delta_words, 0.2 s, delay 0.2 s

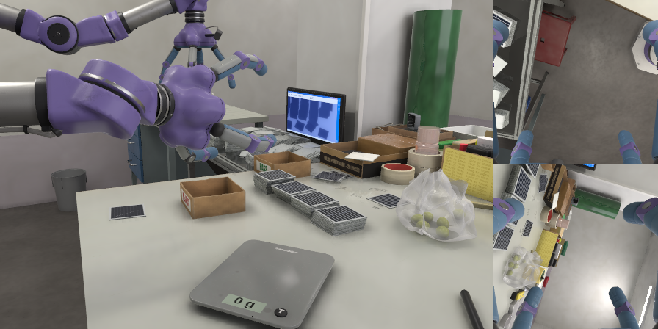R -23 104 740, 55 17 82, 49 -85 -16, 157, tips 0 -91 179, 86 0 179, 0 86 179, -86 0 179. L -156 99 1335, 0 100 0, -2 0 -100, 195, tips 0 110 179, 110 0 179, 0 -110 179, -110 0 179. Camera 361, 0 26 96, 100 0 0

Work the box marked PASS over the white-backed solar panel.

R right 44 down 15 away 37 tipaway 23 cw 16 tipleft 6 close 30t500514500i482500500m500482500r518500500 L left 17 away 76 tipaway 0
